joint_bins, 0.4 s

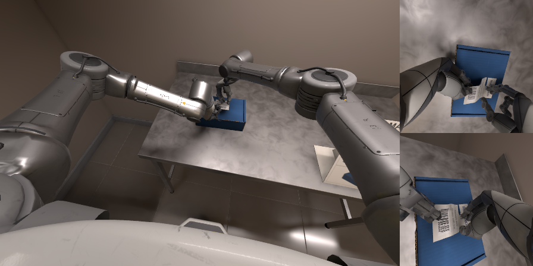R joints 79 19 -85 53 89 -57 2, 762 -18 98, -23 -25 -94, 63 70 -34, 20, tips 15 32 134, 25 68 135, 6 69 135, -11 43 72. L joints 73 40 -96 105 46 -50 -129, 687 14 115, 66 -60 -44, 24 -39 89, 0, tips 18 -46 134, 25 -56 135, 6 -54 134, -11 -46 63. Torso joints 789. Base. Camera 129 13 677, 57 10 -82, 17 -99 0

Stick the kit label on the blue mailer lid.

128 128 128 128 128 128 128 53 128 128 128 128 128 128 129 128 128 128 128 128 128 128 128 128 129 128 128 0 127 151 138 130 117 133 129 118 133 128 129 130 128 128 128 128
